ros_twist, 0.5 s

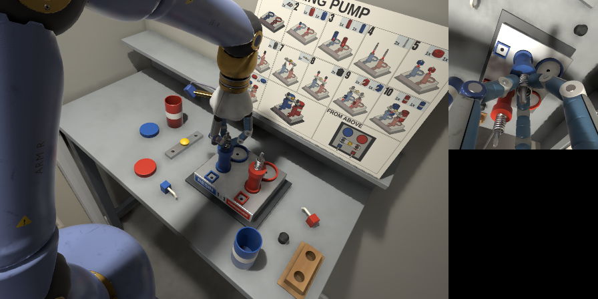R 501 -25 154, 0 0 -100, 98 -18 0, 15, tips 0 -14 146, 14 8 146, -14 8 146. Base. Camera 105 -231 589, 61 32 -73, 54 -84 8

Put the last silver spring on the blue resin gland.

twist: {linear: {x: 0.000, y: 0.000, z: -0.007}, angular: {x: 0.00, y: 0.00, z: 0.00}}
gripper: {position: 0.000}
thumb: {thumb_x: 0.000, thumb_y: 0.000, thumb_z: 0.000}
index: {index_x: -0.002, index_y: 0.002, index_z: 0.000}
middle: {middle_x: 0.000, middle_y: 0.000, middle_z: 0.000}
cmd_vel: {linear: {x: 0.000, y: 0.000}, angular: {z: 0.000}}
